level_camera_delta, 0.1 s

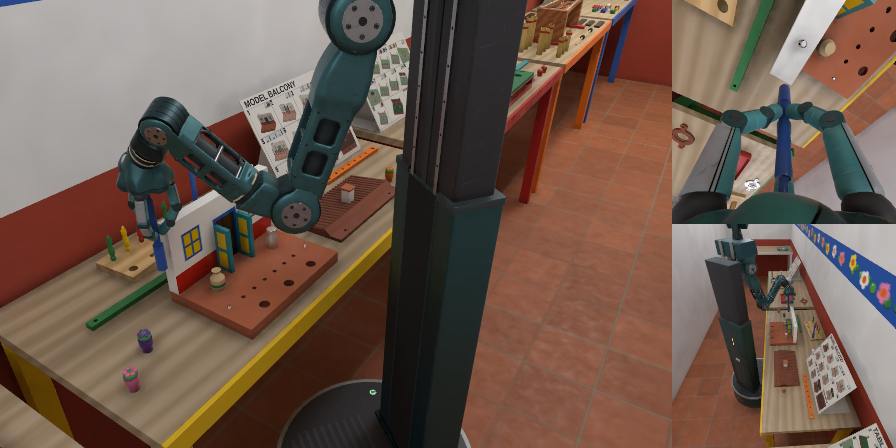R -341 558 882, -2 100 1, 85 2 -53, 7, tips 0 -11 152, 10 6 152, -12 7 152. Base. Camera 774, 0 53 85, 100 0 0

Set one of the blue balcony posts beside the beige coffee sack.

R535508493499495498493t499510495i487493492m513490492 B500500500
